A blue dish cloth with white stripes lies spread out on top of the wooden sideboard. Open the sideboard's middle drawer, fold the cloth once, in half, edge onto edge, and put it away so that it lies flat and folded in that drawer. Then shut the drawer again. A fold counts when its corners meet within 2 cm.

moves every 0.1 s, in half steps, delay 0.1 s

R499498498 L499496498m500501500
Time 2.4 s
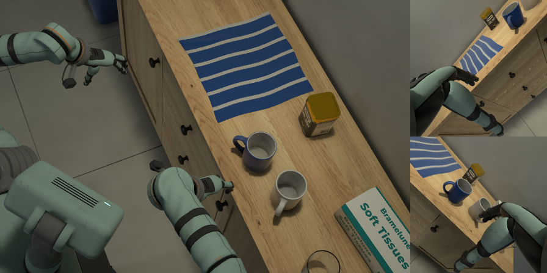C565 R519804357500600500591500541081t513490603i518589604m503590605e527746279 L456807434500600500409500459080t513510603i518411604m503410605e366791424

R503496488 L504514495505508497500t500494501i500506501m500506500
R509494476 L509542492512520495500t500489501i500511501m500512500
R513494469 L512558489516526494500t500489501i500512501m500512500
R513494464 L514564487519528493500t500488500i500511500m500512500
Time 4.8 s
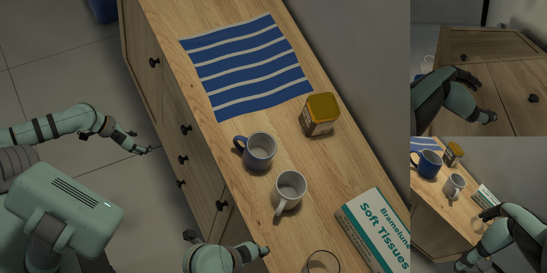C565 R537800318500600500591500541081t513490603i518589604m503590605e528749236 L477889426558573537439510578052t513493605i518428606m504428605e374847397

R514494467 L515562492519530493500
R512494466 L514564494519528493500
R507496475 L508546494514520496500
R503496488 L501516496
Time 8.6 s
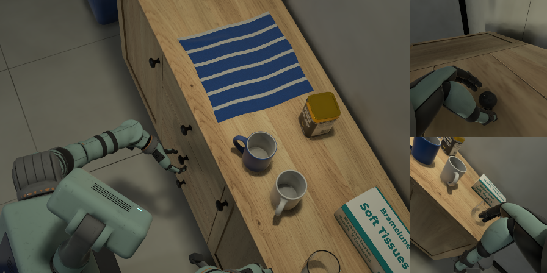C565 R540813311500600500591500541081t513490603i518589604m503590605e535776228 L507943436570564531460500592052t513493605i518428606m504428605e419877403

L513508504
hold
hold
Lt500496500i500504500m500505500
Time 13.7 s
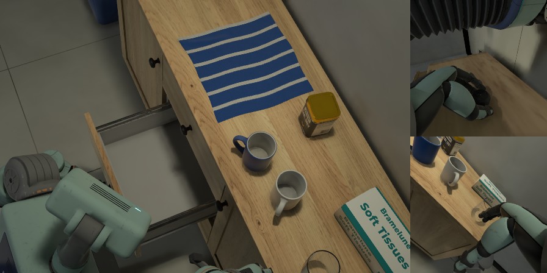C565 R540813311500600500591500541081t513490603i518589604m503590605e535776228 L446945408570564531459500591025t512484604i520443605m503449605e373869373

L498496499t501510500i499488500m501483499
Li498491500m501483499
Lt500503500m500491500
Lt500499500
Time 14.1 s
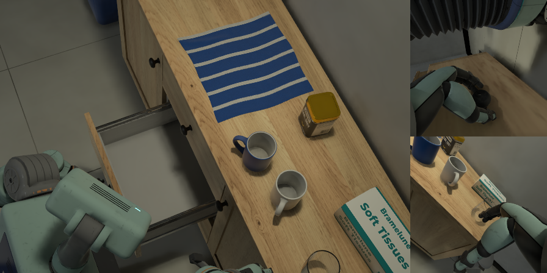C565 R540813311500600500591500541081t513490603i518589604m503590605e535776228 L446945408570564531459500591047t513492604i519433605m504432605e372868373

Lt500497500
Lm500501500
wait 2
L498452499493490504500t500499500i499501500
L496404499488480507500t500493500i499504500m500502500
L495388503485478508500t500498500i500502500
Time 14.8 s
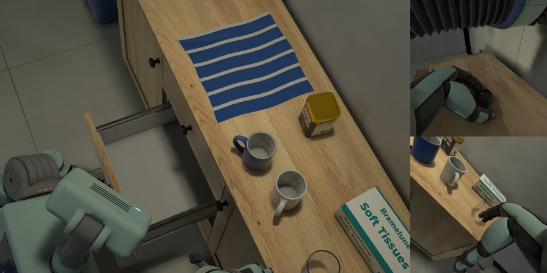C565 R540813311500600500591500541081t513490603i518589604m503590605e535776228 L446941408568566532456501590044t513489604i518432605m503432605e370866373

L500390508483478508500t500494500i500504500m500502500e446436521
L502390513483476508500t500501500i500499500
L504390516483476508500i500499500
L513392519483476508500
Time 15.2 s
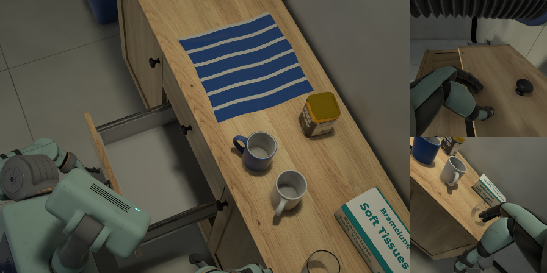C565 R540813311500600500591500541081t513490603i518589604m503590605e535776228 L445917410556575535441507580037t513485605i518436605m504435605e357851376

L526396526483476508500
L538402534481474507500
L549408538481474507500
L559414540483476508500e529462594
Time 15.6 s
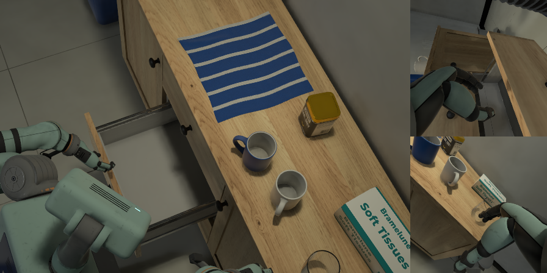C565 R540813311500600500591500541081t513490603i518589604m503590605e535776228 L450895416544584533426512566039t513487605i518434605m503434605e352837390

L562416543483476508500e541466594
L562418545483474508500e551466590
L562420545483474509500e554464585
L562420545483474509500
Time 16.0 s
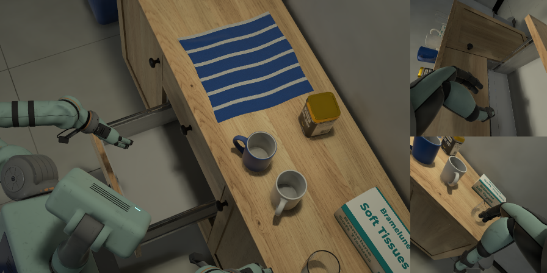C565 R540813311500600500591500541081t513490603i518589604m503590605e535776228 L463878425531591529414514549040t513487605i518434605m503434605e360828411

L560420545485474508500
L560420545485476508500
L560420545483476509500
L560420545483474509500
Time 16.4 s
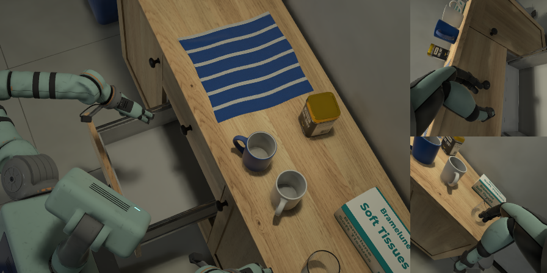C565 R540813311500600500591500541081t513490603i518589604m503590605e535776228 L477861436519596521405512530040t513487605i518434605m503434605e374816427

L560422545485474508500
L560422545485476508500
L560420545483476509500
L560420545485474510500
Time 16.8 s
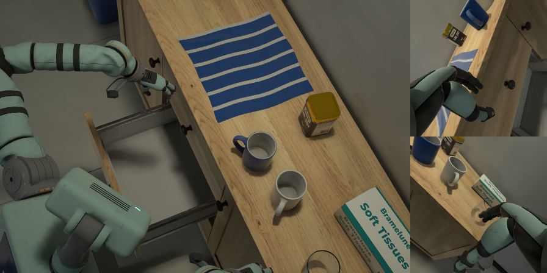C565 R540813311500600500591500541081t513490603i518589604m503590605e535776228 L490844446508599510401507510040t513487605i518434605m503434605e391800436

L555426539487476509500
L533452522493486504500
L508482507
hold
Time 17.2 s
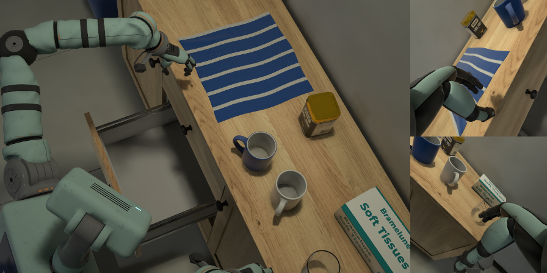C565 R541813311500600500591500541081t513490603i518589604m503590605e535775228 L501830454500600500400500493040t513487605i518434605m503434605e406785437

L496498499501500498500
L497498497
L502498499
L532504512
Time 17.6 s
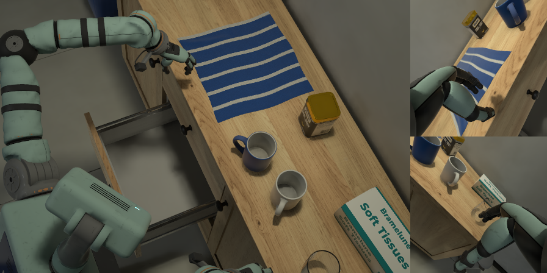C565 R540813311500600500591500541081t513490603i518589604m503590605e535776228 L501830454501600500400501493040t513487605i518434605m503434605e406786437

L562512524e585450488
L574516530e605460485
L578516533e607480484
L576514533e608506488
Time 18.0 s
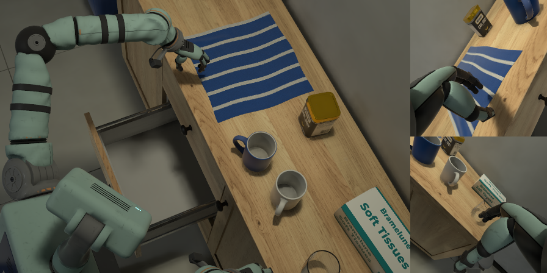C565 R540813311500600500591500541081t513490603i518589604m503590605e535776228 L513833459500600500400500493040t513487605i518434605m503434605e421778435

L574518530e599532490
L565524526e591542489
L554530520e579548486
L536534513e555544489
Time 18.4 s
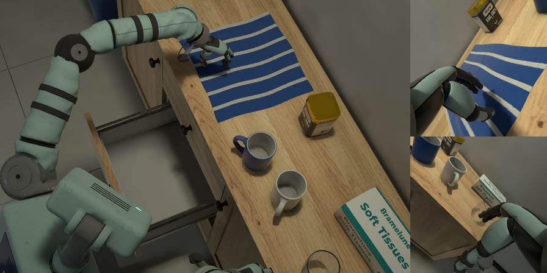C565 R540813311500600500591500541081t513490603i518589604m503590605e535776228 L529837466500600499400500493040t513487605i518434605m503434605e442782432

L517534507e533536495
L503532503
L500534500
L501520498
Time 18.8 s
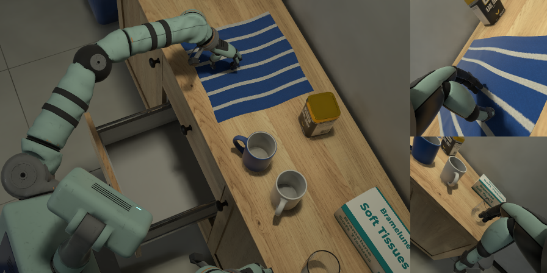C565 R540813311500600500591500541081t513490603i518589604m503590605e535776228 L535845469501600500400501493040t513487605i518434605m503434605e449789431

hold
hold
hold
L478504498
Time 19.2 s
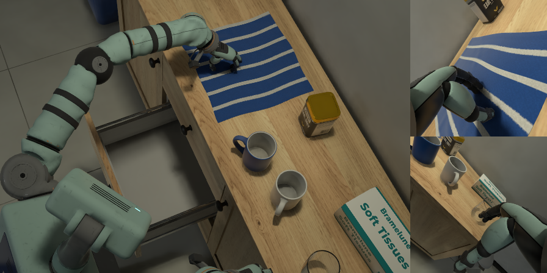C565 R540813310500600500591500541081t513490603i518589604m503590605e535776228 L535847469501600500400501493040t512488604i518434605m503434605e450791431

L456504495t501499500
L445504496
L443504496i500501500
L443504496t501505501
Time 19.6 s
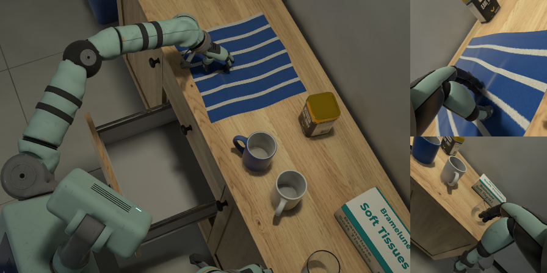C565 R540813310500600500591500541081t513490603i518589604m503590605e535776228 L528847468501600501400501493037t512483604i518434605m503434605e442787434

L445504494
L445504494t501506501
L447500495t501509501i500499500m500498500
L457478496501500498500t501514500i500495500m500495500
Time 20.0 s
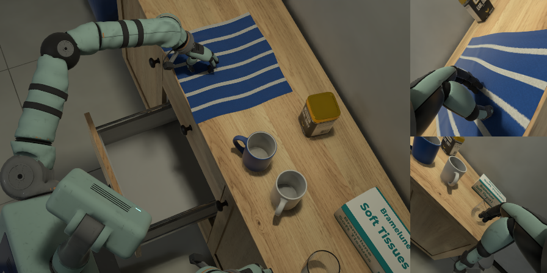C565 R540813311500600500591500541081t513490603i518589604m503590605e535776228 L517847467501600501400501493036t513483604i518434605m503434605e429785437

L466456496502500492500t500514500
L444456500507498475500t500505500
L414472502515494456500t499498500
L398484501518494447500
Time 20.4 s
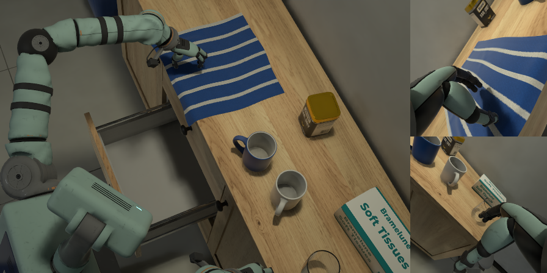C565 R541813311500600500591500541081t513490603i518589604m503590605e535776228 L507841468510599504401511492054t513497605i518430605m503430605e413785438

L395492502518496445500t499496500e351578468
L402500508519496443500
L413506512517494442500t500499500
L431518521517494442500
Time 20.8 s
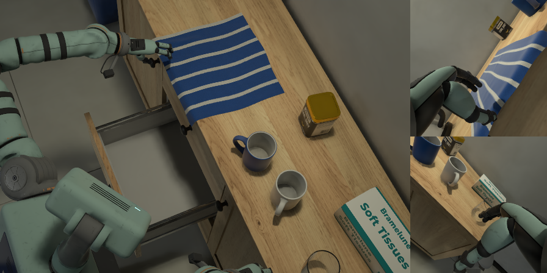C565 R540813311500600500591500541081t513490603i518589604m503590605e535776228 L486839470549585520415551493050t513492605i518429605m503429605e379803431

L447528530519496443500
L464538537518496445500
L477544543518494445500
L483548549519494443500
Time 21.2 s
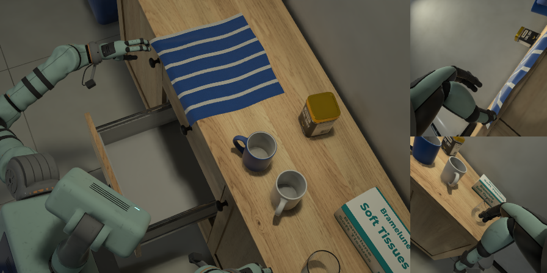C565 R540813311500600500591500541081t513490603i518589604m503590605e535776228 L474844477579553533445583500050t513492605i518429605m503429605e379855412

L486546548518494447500e654580473
L492528527510496467500e599536490
L498508508503498490500e536508498
L496498501
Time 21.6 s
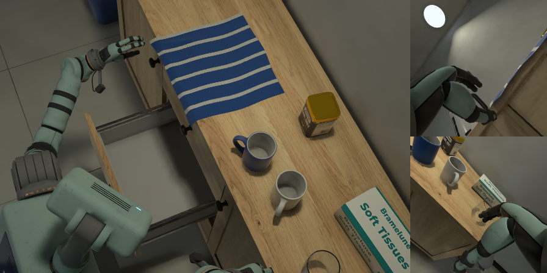C565 R541813311500600500591500541081t513490603i518589604m503590605e535776228 L473852487590517539478597509050t513492605i518429605m503429605e408875405

hold
L500496500
L516498503e524502505
L531502507e543504509
